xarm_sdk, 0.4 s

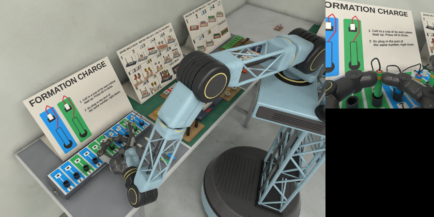R 684 443 96, 81 -59 0, -59 -81 0, 6, tips 0 -16 158, 30 94 176, 0 13 161, -30 94 176. Base. Camera 245 956 915, 27 -66 -70, -92 -38 1
arm.set_servo_cartesian([683.8, 443.2, 96.4, 34.7, -89.7, 109.3])
arm.set_gripper_position(31)
arm.move_thumb(0.0, -16.1, 157.8)
arm.move_index(30.3, 94.2, 176.0)
arm.move_middle(0.0, 12.7, 160.6)
arm.move_ring(-30.3, 94.1, 176.4)
base.move(0.0, 0.0, 0.0)

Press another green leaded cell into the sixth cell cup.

arm.set_servo_cartesian([686.2, 444.7, 91.3, 79.1, -88.8, 64.1])
arm.set_gripper_position(0)
arm.move_thumb(0.0, -3.7, 149.7)
arm.move_index(30.3, 95.1, 176.0)
arm.move_middle(0.0, -8.2, 146.7)
arm.move_ring(-30.3, 94.3, 176.3)
